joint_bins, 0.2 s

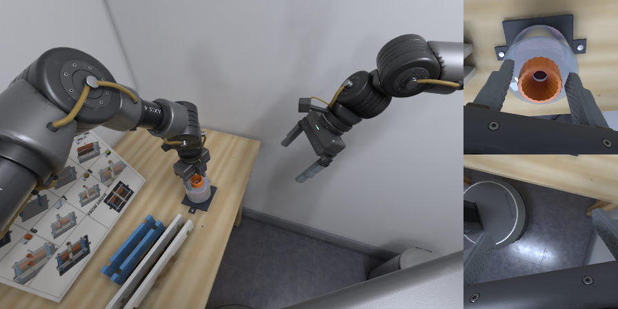R joints 107 63 -107 126 -55 15 73, 435 -263 280, 6 50 -87, 99 -11 0, 110. L joints 100 -17 -148 70 -33 27 -135, 561 -7 100, 0 1 -100, 63 -78 0, 59. Torso joints 816. Base. Head -14 49. Camera 126 -20 709, 64 -16 -75, -25 -97 0

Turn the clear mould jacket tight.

130 128 129 128 127 130 129 255 126 133 140 128 117 125 147 137 125 128 128 128 128 128
